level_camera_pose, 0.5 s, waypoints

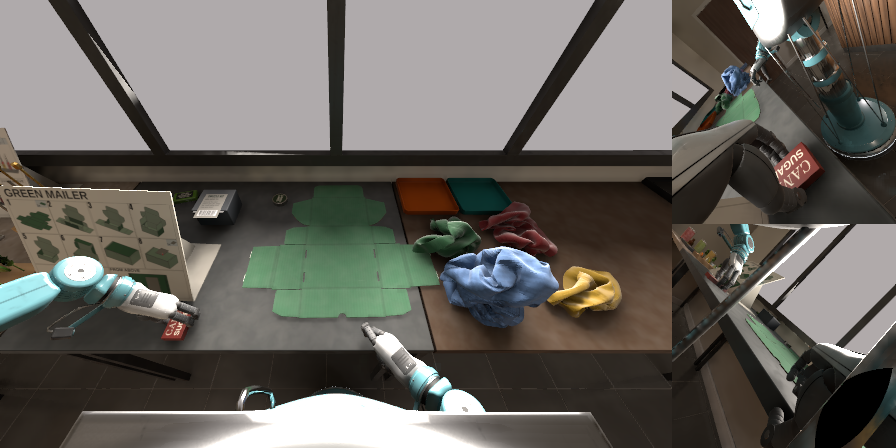R 87 612 143, -29 87 41, -50 -50 71, 28, tips 16 18 106, 16 77 107, 6 44 74. L -395 584 188, 0 100 0, -100 0 0, 43, tips 15 -17 124, 21 -75 125, 4 -76 125. Base. Head 0 49. Camera 1452, 0 75 66, 100 0 0
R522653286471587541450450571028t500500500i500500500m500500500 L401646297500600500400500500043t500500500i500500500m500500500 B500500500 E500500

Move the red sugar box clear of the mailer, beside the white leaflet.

L401647297500600500400500500049t500503500i500497500m500497500 E501500
